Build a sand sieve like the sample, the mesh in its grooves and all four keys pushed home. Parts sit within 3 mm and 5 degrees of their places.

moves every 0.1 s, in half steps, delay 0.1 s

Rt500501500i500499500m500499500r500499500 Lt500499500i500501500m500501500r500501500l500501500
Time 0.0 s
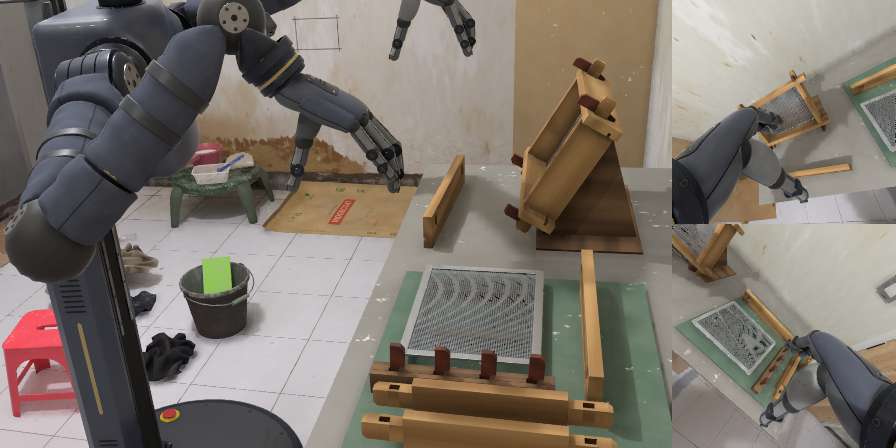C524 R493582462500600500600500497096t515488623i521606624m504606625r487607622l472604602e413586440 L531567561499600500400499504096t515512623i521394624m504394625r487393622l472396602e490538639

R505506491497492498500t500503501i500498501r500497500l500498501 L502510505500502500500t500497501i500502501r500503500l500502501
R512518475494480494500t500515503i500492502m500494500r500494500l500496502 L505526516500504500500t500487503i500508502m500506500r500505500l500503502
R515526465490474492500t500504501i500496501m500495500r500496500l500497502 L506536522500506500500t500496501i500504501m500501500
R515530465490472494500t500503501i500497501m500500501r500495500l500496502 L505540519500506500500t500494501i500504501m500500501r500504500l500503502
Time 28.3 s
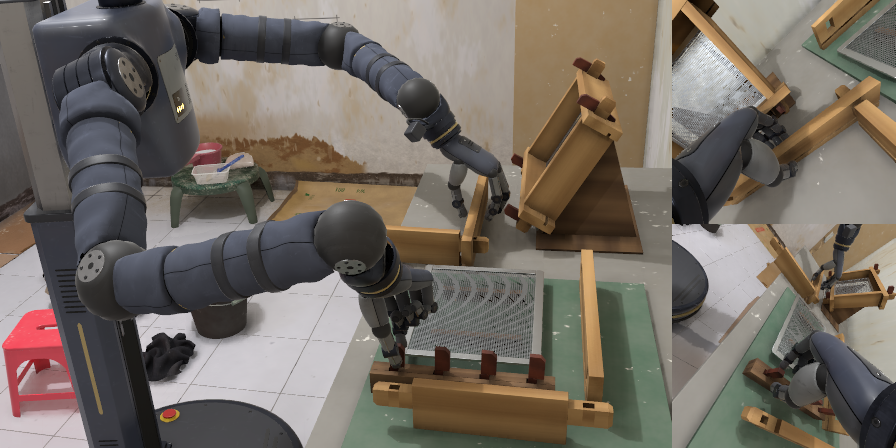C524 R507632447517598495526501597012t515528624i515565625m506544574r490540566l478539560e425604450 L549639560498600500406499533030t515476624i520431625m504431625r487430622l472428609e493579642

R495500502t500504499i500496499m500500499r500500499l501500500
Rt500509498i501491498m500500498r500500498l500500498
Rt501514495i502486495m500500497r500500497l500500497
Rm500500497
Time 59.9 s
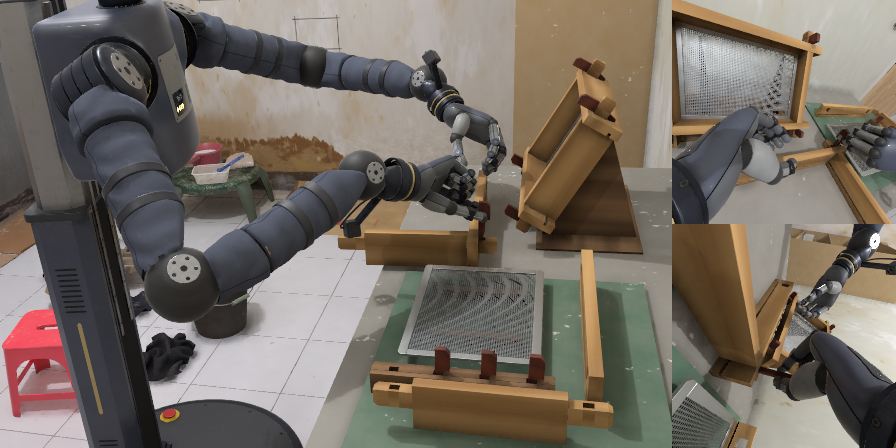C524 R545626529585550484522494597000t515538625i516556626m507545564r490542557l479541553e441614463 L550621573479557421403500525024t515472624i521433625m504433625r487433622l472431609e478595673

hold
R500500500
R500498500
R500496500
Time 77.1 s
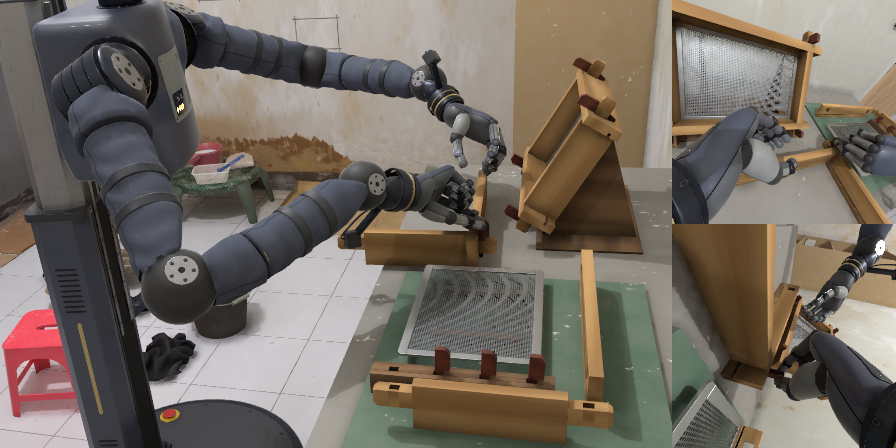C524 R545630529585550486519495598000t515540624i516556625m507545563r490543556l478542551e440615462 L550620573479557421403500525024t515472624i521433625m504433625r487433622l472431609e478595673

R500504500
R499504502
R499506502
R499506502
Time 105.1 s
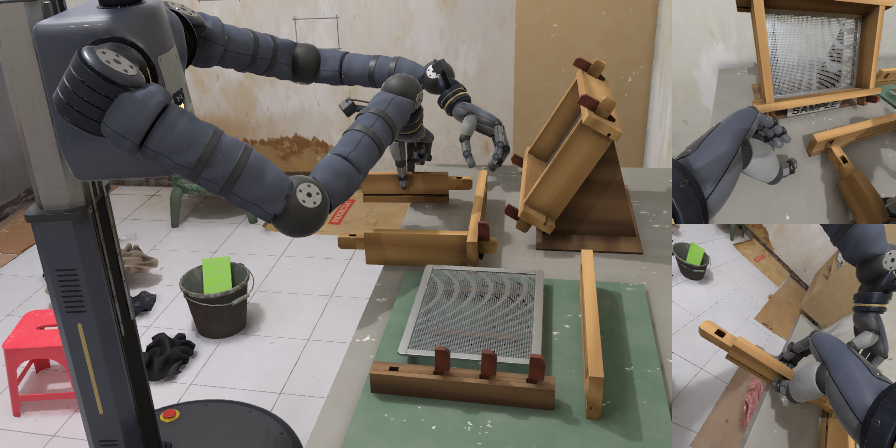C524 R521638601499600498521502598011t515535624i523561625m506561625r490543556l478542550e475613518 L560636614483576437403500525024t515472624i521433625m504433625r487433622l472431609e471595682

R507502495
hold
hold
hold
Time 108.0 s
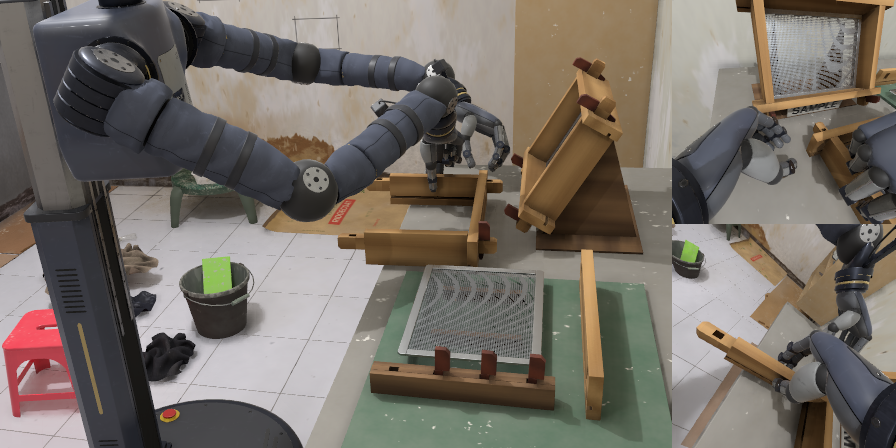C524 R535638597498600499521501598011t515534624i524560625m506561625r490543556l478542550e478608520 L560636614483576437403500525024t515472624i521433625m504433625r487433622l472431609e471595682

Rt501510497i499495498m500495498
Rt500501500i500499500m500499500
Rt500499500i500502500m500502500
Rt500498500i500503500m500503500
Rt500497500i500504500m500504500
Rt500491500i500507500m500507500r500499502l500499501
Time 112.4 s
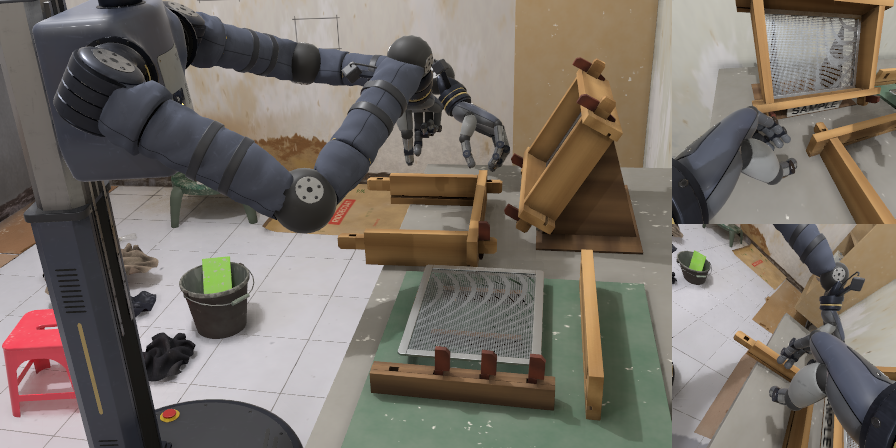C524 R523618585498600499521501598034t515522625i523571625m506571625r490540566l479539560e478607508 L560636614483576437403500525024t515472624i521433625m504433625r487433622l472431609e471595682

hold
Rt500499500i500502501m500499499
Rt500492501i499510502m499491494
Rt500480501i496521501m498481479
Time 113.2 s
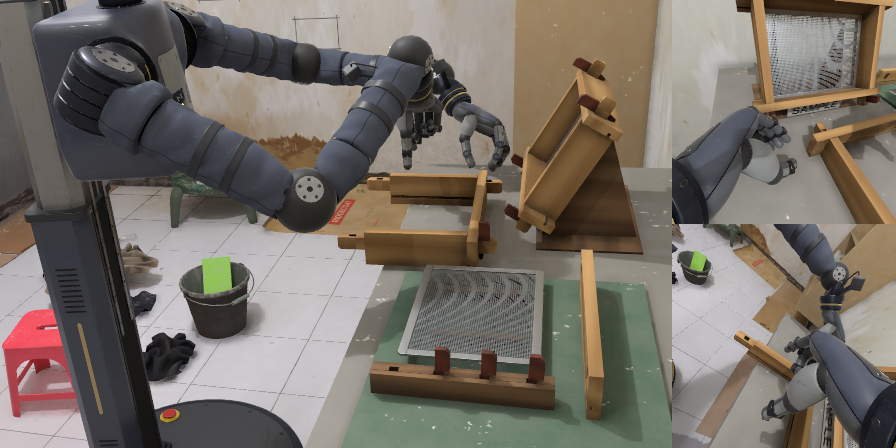C524 R523618585498600499521501598066t515492624i517602625m506544580r490540566l479539560e478607508 L560636614483576437403500525024t515472624i521433625m504433625r487433622l472431609e471595682

Ri499502499m500500497
Rm500500498
R500500496t500505501i500497501
R498498467498500499500t500508502i500497501
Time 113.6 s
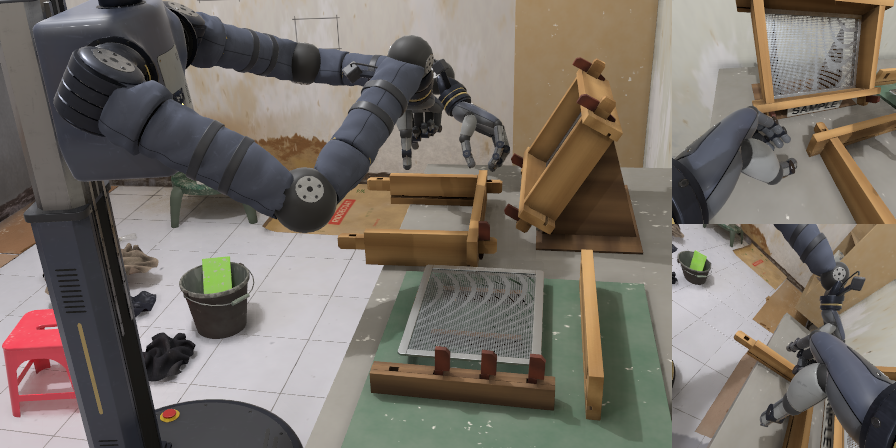C524 R523618585498600499521501598070t515489623i515603625m506544574r490540566l479539560e478607508 L560636614483576437403500525024t515472624i521433625m504433625r487433622l472431609e471595682

R497496432499502497500t500511502i500494501m500500497r500500498l500501498
R495496415500502496500t500502500i500497500m500499500r499500500l500501500
R491498413500500496500t500503501i500498501m500499500
R492498416497500496500t500499499i500505498m500500502r500500501l500500501
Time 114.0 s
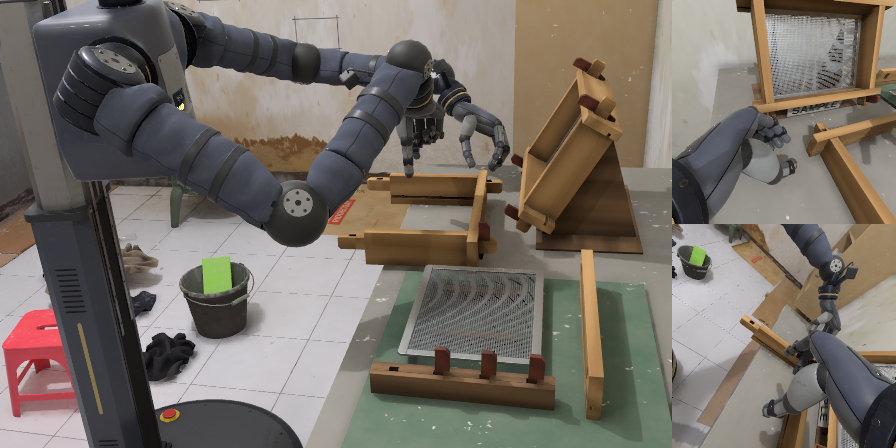C524 R523618568501600499522501598057t515497625i515595627m506543573r490540565l478540559e473608495 L560636614483576437403500525024t515472624i521433625m504433625r487433622l472431609e471595682

R491498417497500496500t500503500i500499499
R493496414t500502499i500499499
R493496409499500497500t500503500i500496500
R494496408498502495500t500503500i500496500
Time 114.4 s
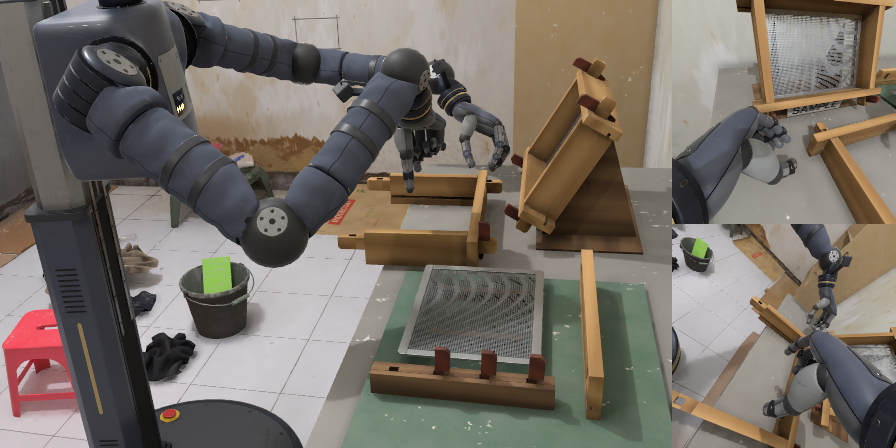C524 R522617552503600498522501597054t515500625i515595626m506544575r490540566l478540559e469609485 L560636614483576437403500525024t515472624i521433625m504433625r487433622l472431609e471595682

R493498409t500504500i500496500
R494498412499500497500t500504500i500496500
R495498417497500496500t500504500i500496500
R497498418497500496500t500504500i500496500
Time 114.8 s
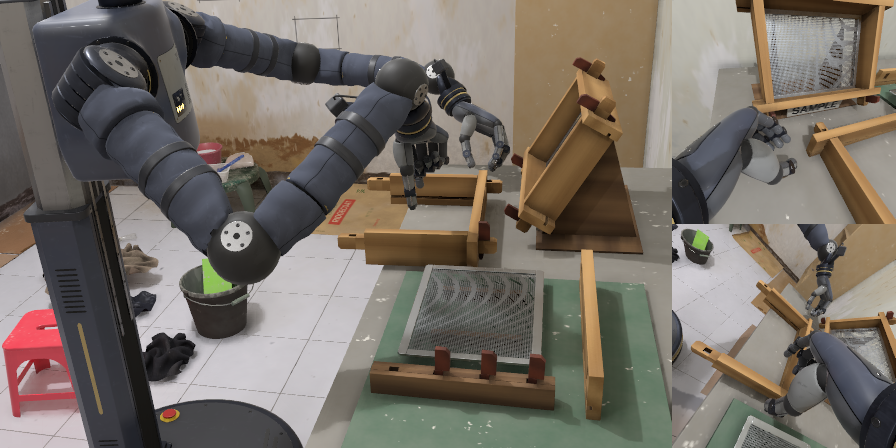C524 R521616532507600498523501597048t515504625i515590626m506544575r490540566l478540559e460607472 L560636614483576437403500525024t515472624i521433625m504433625r487433622l472431609e471595682

R497500418499500497500t500507500i500496500
R498500417499502497500t500503500i500496500
R499500415498502495500t500506500i500493500
R500500413t500503500i500496500
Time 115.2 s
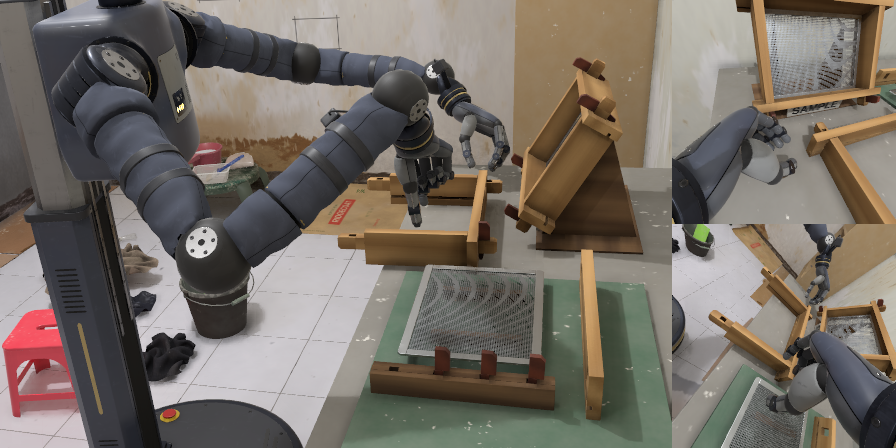C524 R521616512510599497524501597038t515510625i515583626m506544575r490540566l478540559e450604461 L560636614483576437403500525024t515472624i521433625m504433625r487433622l472431609e471595682

R500502413497500496500t500506500i500496500
R496502416497500496500t500503500i500495500
R494500416500500496500t500506500
R492496416500502496500t500503500i499495500
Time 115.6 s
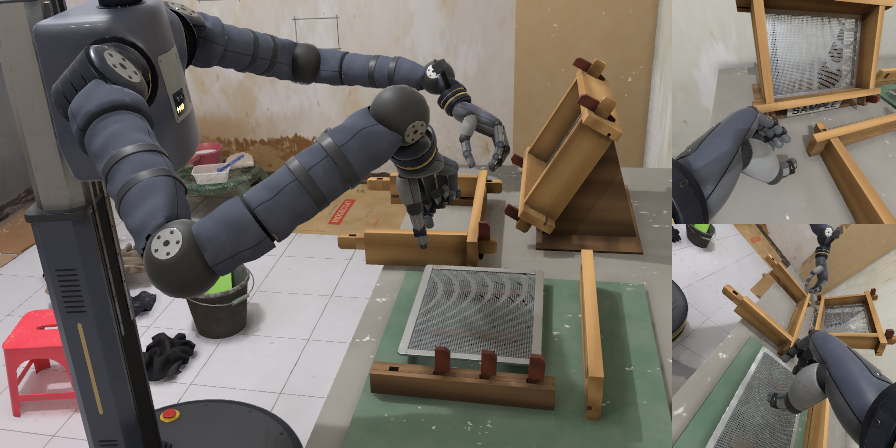C524 R521617495513599496524501597031t515515625i515578626m506544575r490540566l478540559e444602456 L560636614483576437403500525024t515472624i521433625m504433625r487433622l472431609e471595682

R490494415497502496500t500506500i499495500
R490496415497500496500i500494500
R493500414499500497500t500505500i500494500
R496510413t500505500
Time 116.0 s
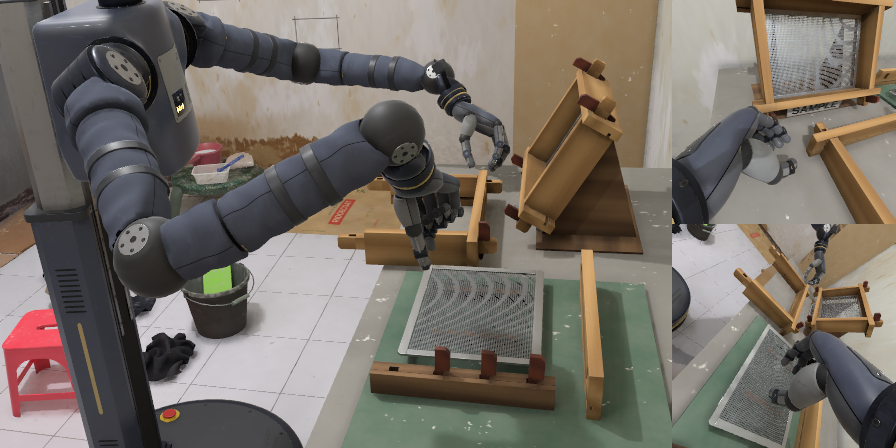C524 R519616477516599495525500597022t515521625i515572626m506543574r490540566l478540559e438598451 L560636614484576437403500525024t515472624i521433625m504433625r487433622l472431609e471595682

R500520413498500499500t500503499i500496499
R504524415t501507498i501491498m500500497r500500498l501500498
R505524416t500501500i500498500m501500500r500500501l501500500
R503524417t500503500i500497500m500500499r500500499l501500500
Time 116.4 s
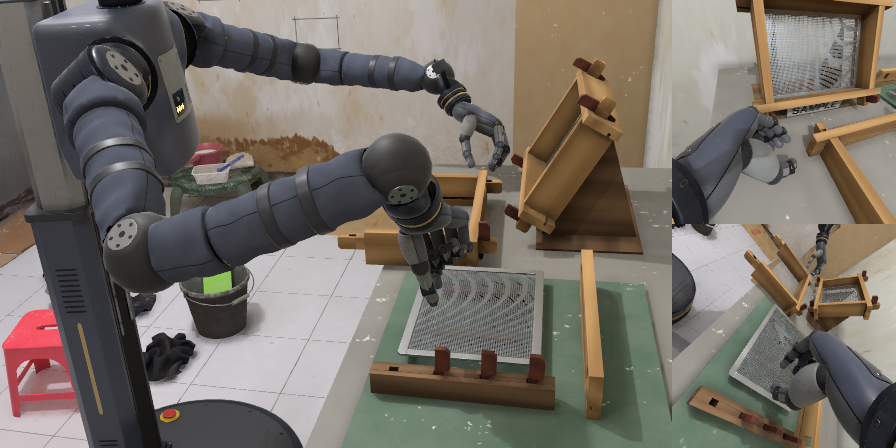C524 R520620458517598495525500597012t515527623i516564625m506543573r490540565l479540558e436596449 L560636614484576437403500525024t515472624i521433625m504433625r487433622l472431609e471595682

R498520421t499499501i499502501m500500502r500500501
R499512449t500501500i500498500m500500501
R499504481i500501500m500500501l500500501
hold
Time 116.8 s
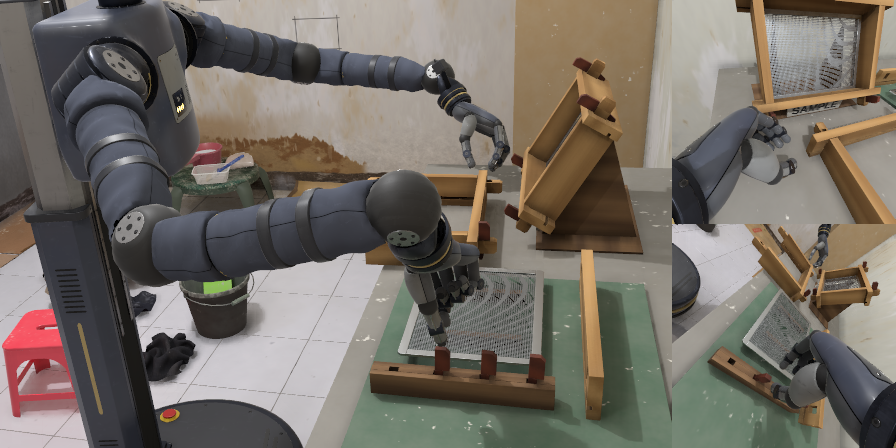C524 R520624444517598496525500597012t515527624i515565625m507543574r490540566l479539559e438593449 L560636614484576437403500525024t515472624i521433625m504433625r487433622l472431609e471595682

hold
R500508500t500501500i500499500
R500516500t500503499i500496499m500500499r500500499l500500499
R498520499t500502500i500498500m499500500r499500500l500499500
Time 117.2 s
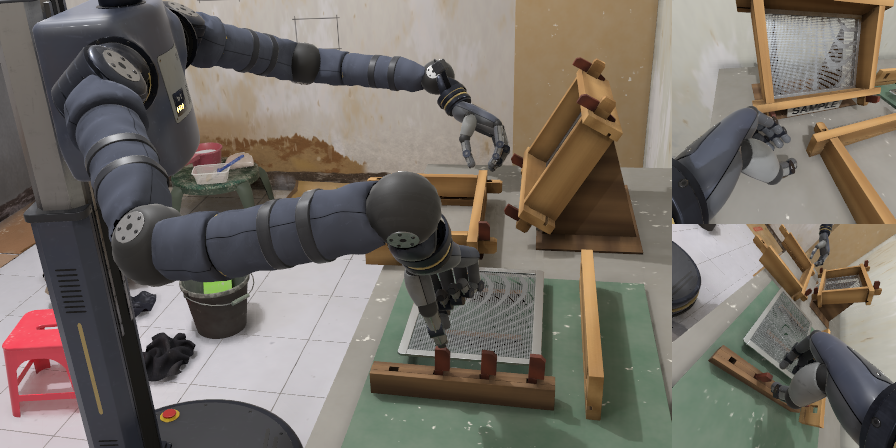C524 R520625444517598495525501597011t515528624i515565625m506543574r490540566l479539560e438594449 L560636614484576437403500525024t515472624i521433625m504433625r487433622l472431609e471595682

R498518499t500502500i500498500r499500500
R497520501t500505499i500496499m500500497r500500498l500500498
R499520502t500500501i499500500m501500500r501500500l500501500
R499520502t500502500i500497500l500500499
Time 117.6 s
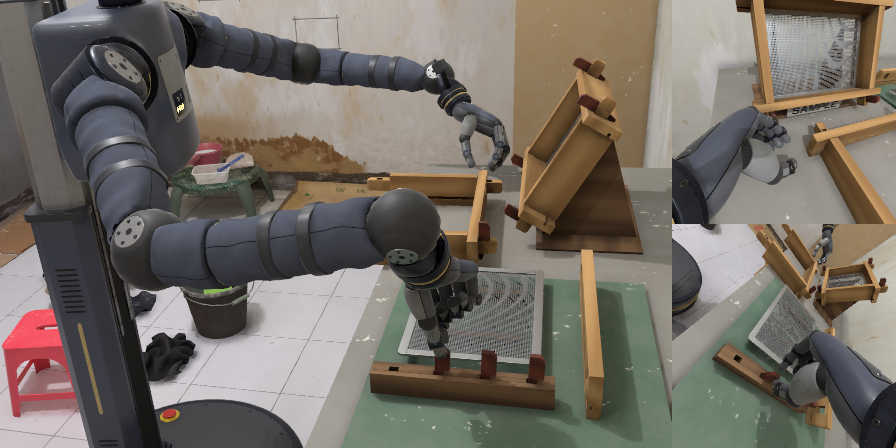C524 R520629444517598495525501597005t515532623i516561624m506543572r490540565l479539559e438595449 L560636614484576437403500525024t515472624i521433625m504433625r487433622l472431609e471595682

R498518499502500501500t500500501i500500501m500500502l500500501
R498512499t500502500i500498500
Rt501507498i501494498m500500498r499501498l501500498
Rt499500500i500501500m500501500r499500501l501500500
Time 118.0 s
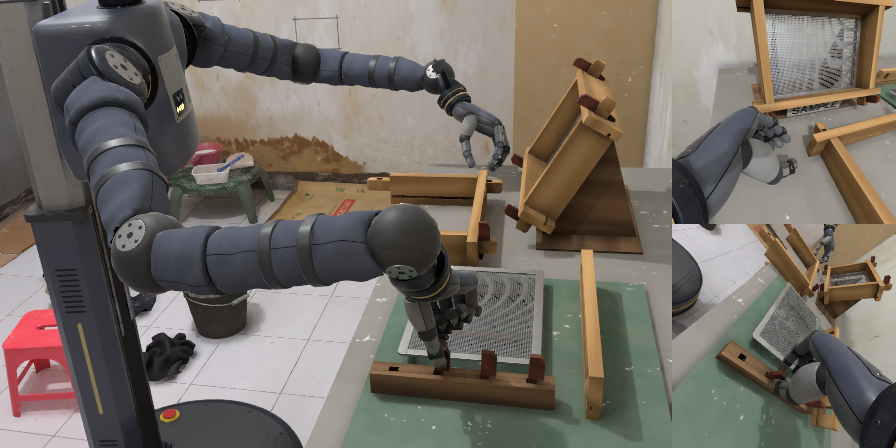C524 R519632444516599496525500597004t515533624i516560625m506543574r491540566l478539559e437596450 L560636614483576437403500525024t515472624i521433625m504433625r487433622l472431609e471595682

Rt500498501m500500501r500500501
hold
Rl500500501
R503500499
R504500497
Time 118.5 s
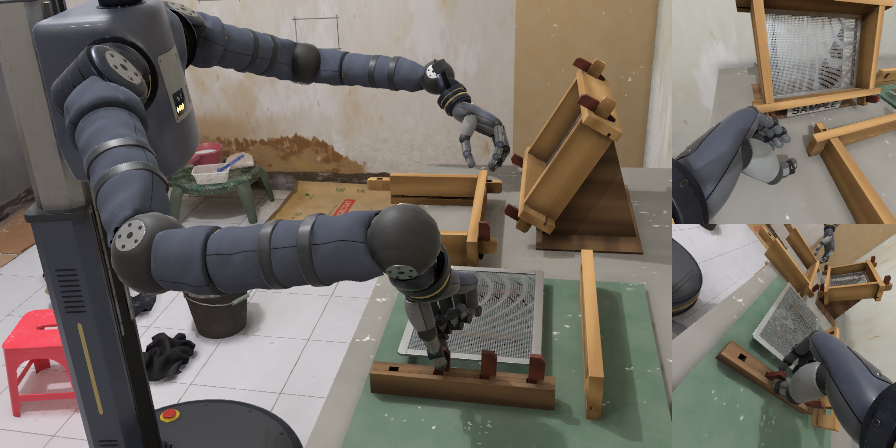C524 R520632444516599496525500597005t515532625i516561625m507543574r490540566l479539559e437596450 L560636614483576437403500525024t515472624i521433625m504433625r487433622l472431609e471595682

R504500497
hold
hold
hold
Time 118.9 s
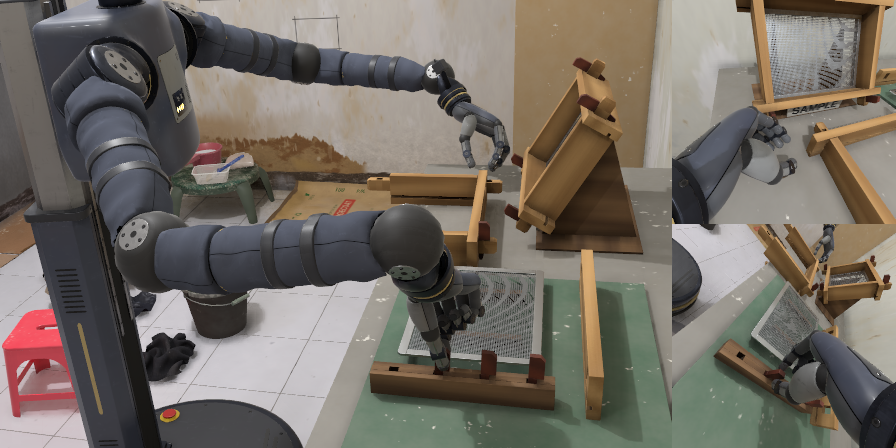C524 R520632444516599496525500597005t515532625i516561625m507543575r490540566l479539560e438596450 L560636614484576437403500525024t515472624i521433625m504433625r487433622l472431609e471595682

Rt500507499i500496500
hold
Rt500506500i501495500
Rt500504500i501495500
Rt500502499i500497499m500500499
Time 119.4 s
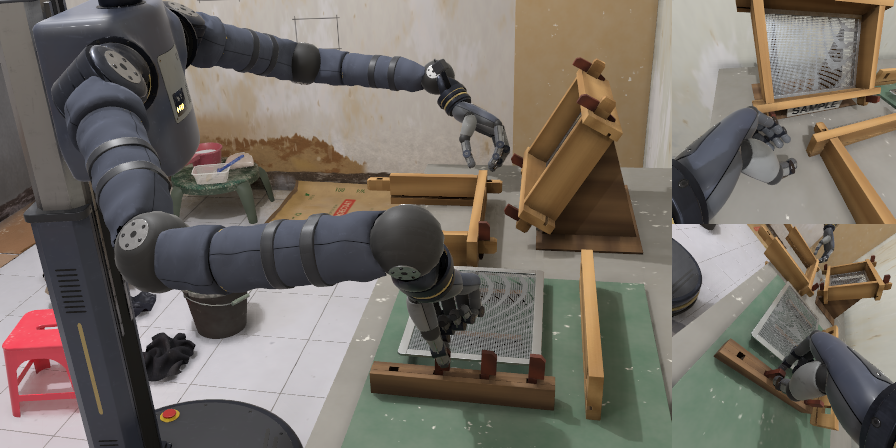C524 R520632444516599496525500597000t515538625i516558626m507543575r490540566l479539560e438596450 L560636614483576437403500525024t515472624i521433625m504433625r487433622l472431609e471595682

Rt501506497i501494497m500500497r500500497l500500498
hold
Rt501508498i501493498m500500497r500500497l501500497
Rm500500497r500500497
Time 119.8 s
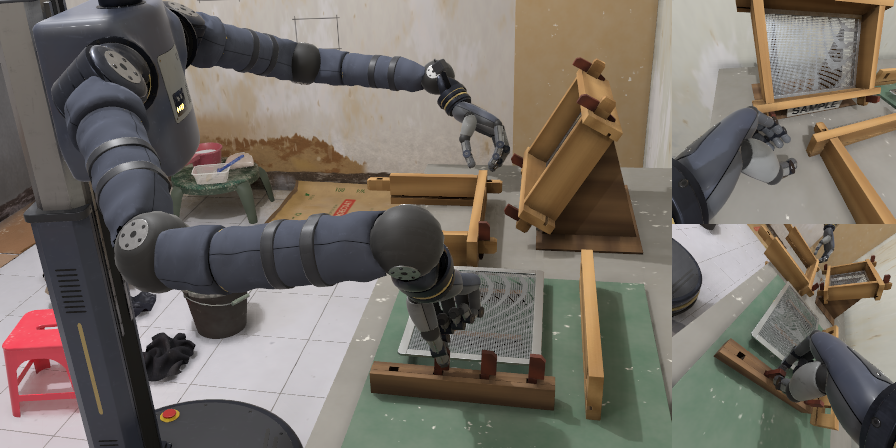C524 R520632444516599496525500597000t516538624i516557625m507543571r490540563l479539558e438596450 L560636614483576437403500525024t515472624i521433625m504433625r487433622l472431609e471595682

Rt500507498m500500497l501501497
Rm500500497r500500497
R500496500
R500490500m500500497r500501498l500500498
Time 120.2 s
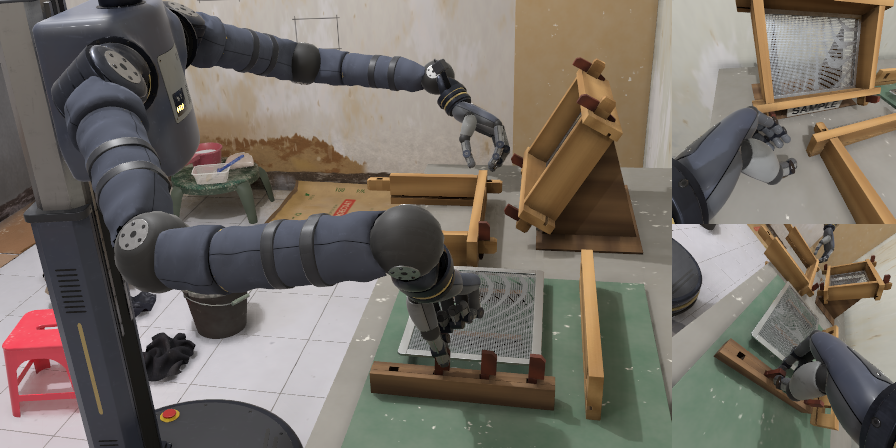C524 R520632444516599496525500597000t515539624i516557625m507544568r491540560l479540555e438596450 L560636614483576437403500525024t515472624i521433625m504433625r487433622l472431609e471595682

R500484500
R500482500
R502480501t501506498m500501498r499501498l500501499
R502482501
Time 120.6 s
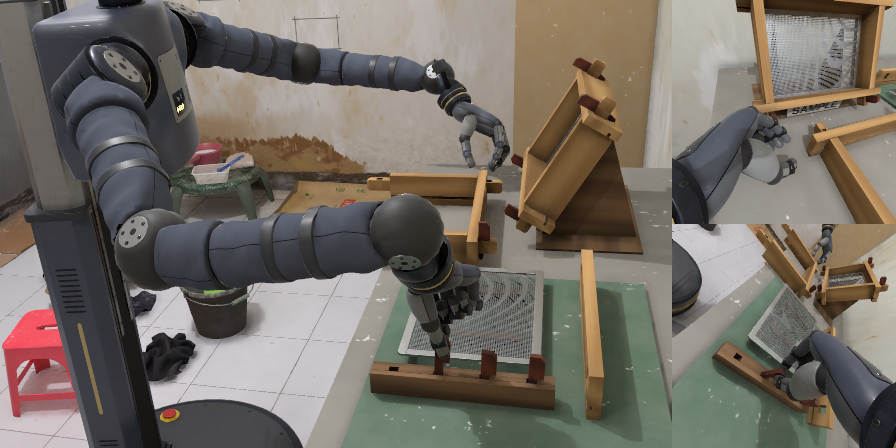C524 R520629444516599496525500597000t515539624i516557625m507544566r491541559l479540553e439595450 L560636614483576437403500525024t515472624i521433625m504433625r487433622l472431609e471595682

R502484501
R499484502
R499484502
R500482500
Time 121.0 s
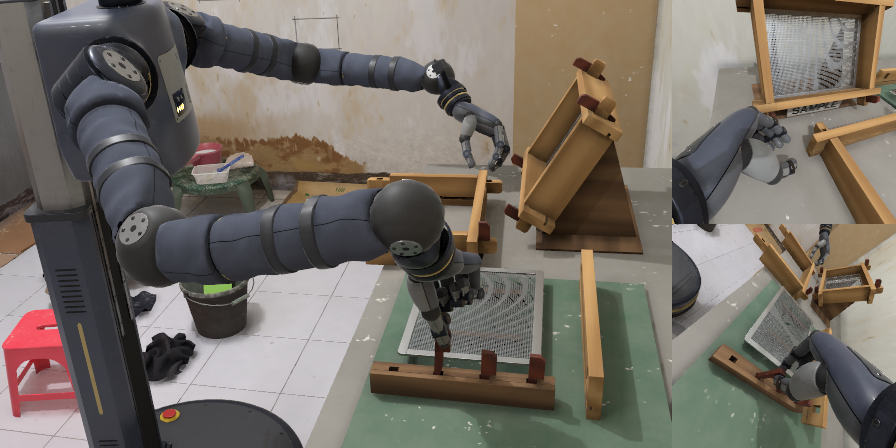C524 R521625444516599496525500597000t515539624i516556625m507545564r490542557l479541552e439594449 L560636614483576437403500525024t515472624i521433625m504433625r487433622l472431609e471595682

R500480500
R497482501
R497486501
hold
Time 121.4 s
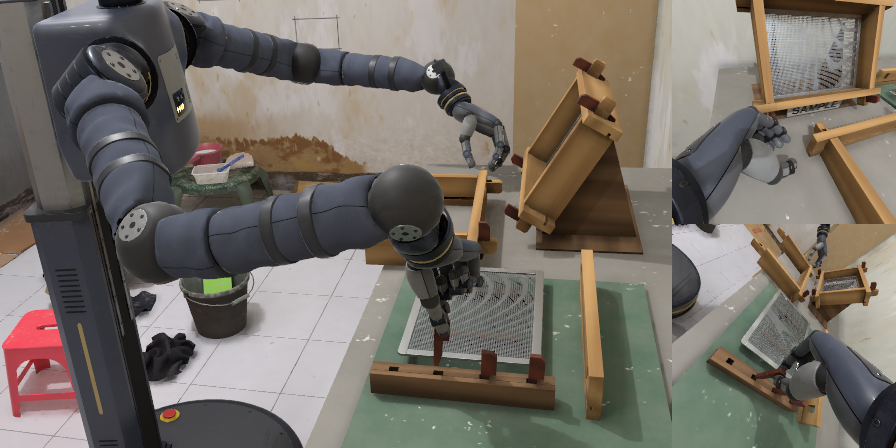C524 R520622444516599496525500597000t515539624i516556625m507545564r490542557l479541552e440593449 L560636614483576437403500525024t515472624i521433625m504433625r487433622l472431609e471595682

hold
hold
R506488531
R512474561
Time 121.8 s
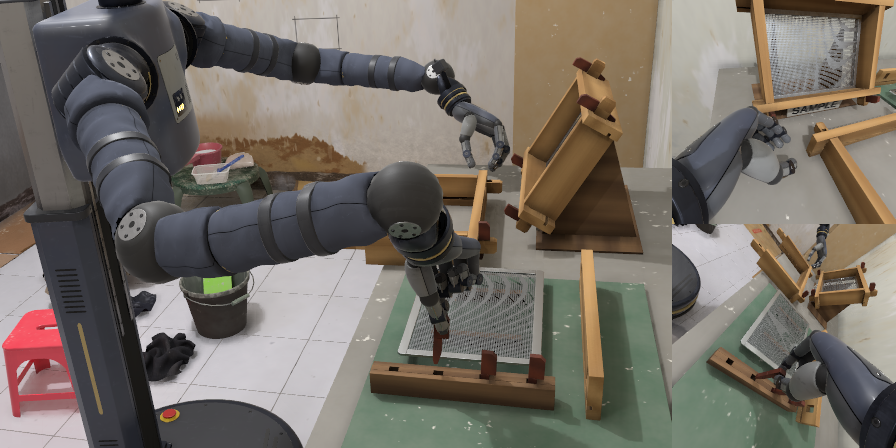C524 R521620446516599496525500597000t515539624i516556625m507545564r490542557l479541552e439593449 L560636614483576437403500525024t515472624i521433625m504433625r487433622l472431609e471595682

R513468576
R511470575
R512478573
R512486573
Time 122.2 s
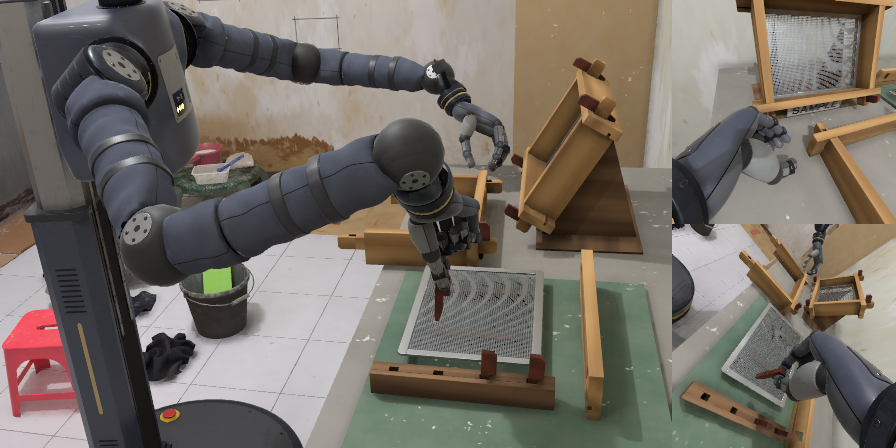C524 R523615461516599495525501597000t515539624i516556625m507545564r490542557l479541552e440594450 L560636614483576437403500525024t515472624i521433625m504433625r487433622l472431609e471595682

R513490576
R515494577501500498500
R519496577
R521498578
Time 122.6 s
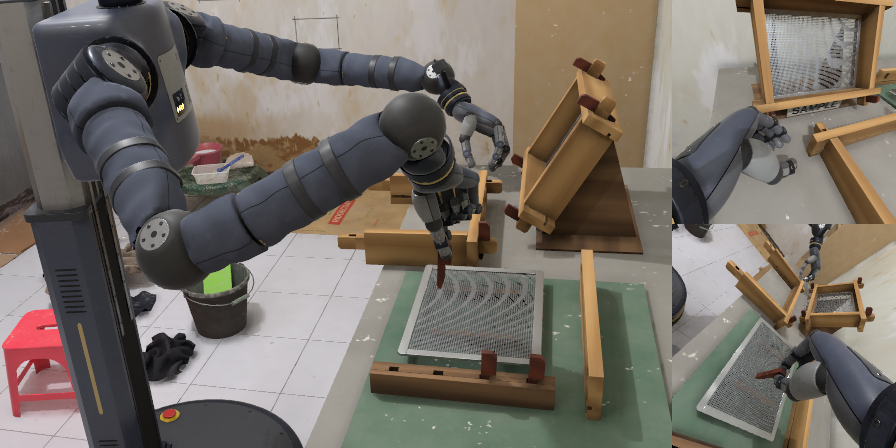C524 R526613479517598495525500597000t515539624i516556625m507545564r490542557l479541552e445598454 L560636614483576437403500525024t515472624i521433625m504433625r487433622l472431609e471595682

R521498578503502499500
R521498578
R519500577501500498500
R519500577
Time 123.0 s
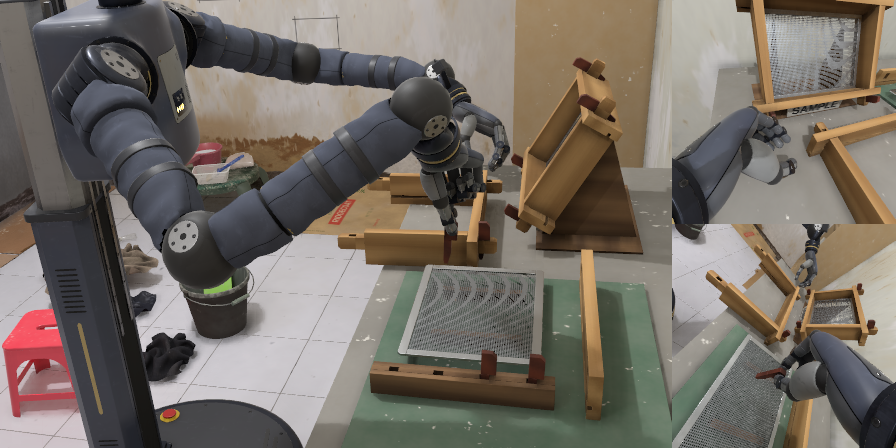C524 R530613494517598496526499597000t515539624i516555625m507545564r490542557l479541552e450600458 L560636614483576437403500525024t515472624i521433625m504433625r487433622l472431609e471595682

R519498577501500498500
R519496577
R521496578
R521498578501502498500
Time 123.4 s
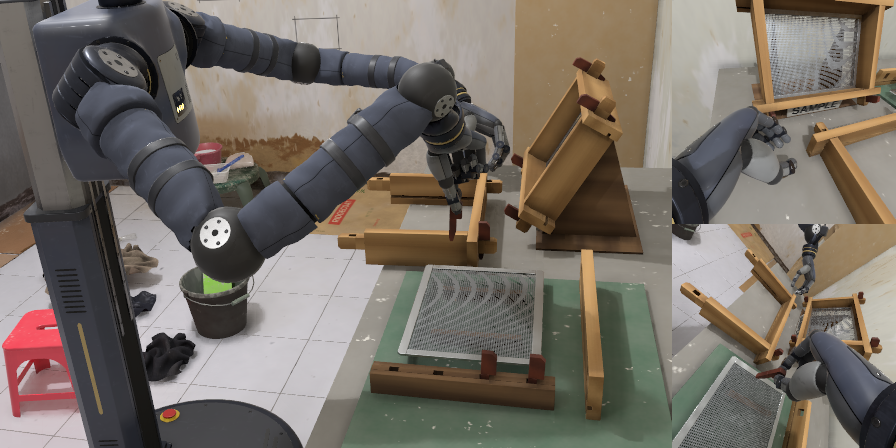C524 R534612511518598496526499597000t515540624i516555625m507545564r490542557l479541552e457603465 L560636614484576437403500525024t515472624i521433625m504433625r487433622l472431609e471595682

R521498578
R518500579503500499500
R519500581
R519502581501500498500
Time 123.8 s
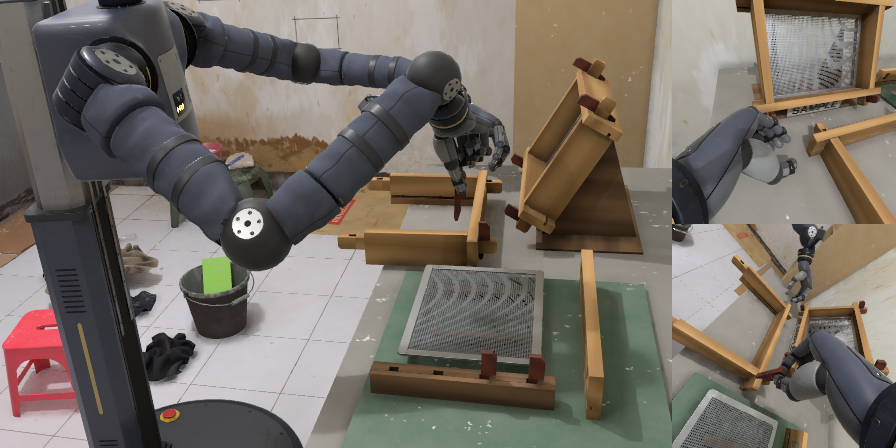C524 R539612530518598497526498597000t515540623i516555625m507545564r490542557l479541552e466604477 L560636614484576437403500525024t515472624i521433625m504433625r487433622l472431609e471595682

R521500578
R520500575501500498500t502506499r500501500
R519500572502500497500
R519500570
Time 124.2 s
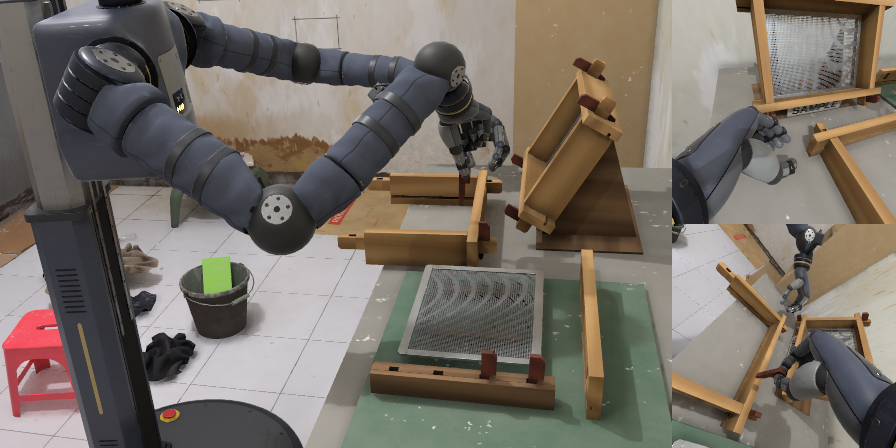C524 R543612545519598497526497596000t516540624i516555625m507545564r490542557l479541552e472604485 L560636614484576437403500525024t515472624i521433625m504433625r487433622l472431609e471595682

R518502571501502498500
R520500575
R526502574
R533504569501500498500
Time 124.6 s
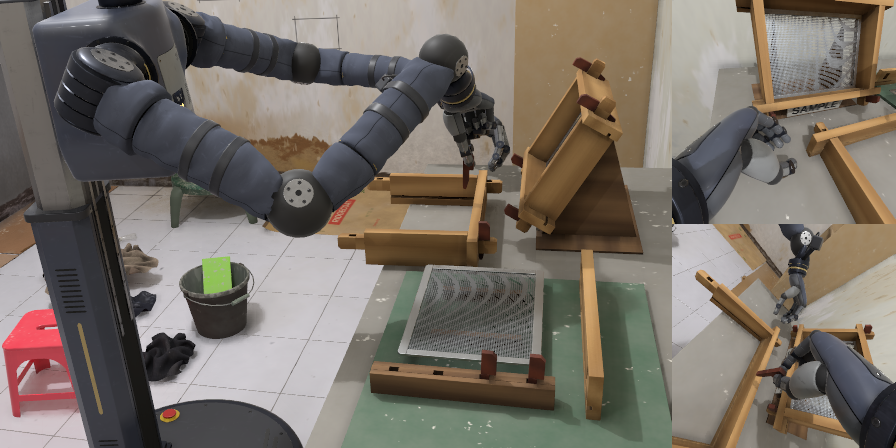C524 R547613561520598498527497596000t517540624i516555625m507545564r490542557l479541552e477603495 L560636614484576437403500525024t515472624i521433625m504433625r487433622l472431609e471595682

R538506567
R541506566
R540504568
R539506570
